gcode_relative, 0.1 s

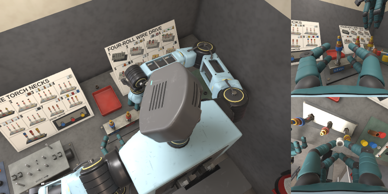R 344 -24 205, 0 -1 -100, 35 -94 1, 13, tips 18 -13 130, 19 16 130, -19 4 130, -19 -7 130. L 290 151 120, 90 -38 22, -39 -92 0, 42, tips 19 29 131, 19 -30 132, -19 -29 131, -19 29 131. Base. Camera -88 165 1079, 45 -23 -86, -49 -87 -2

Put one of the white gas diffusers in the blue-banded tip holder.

T1 G91 G1 X-1.9 Y22.2 Z-1.5 A0.2 B0.2 C1.1 S0.0
T2 G91 G1 X0.0 Y0.0 Z0.0 A0.0 B0.0 C0.0 S41.9
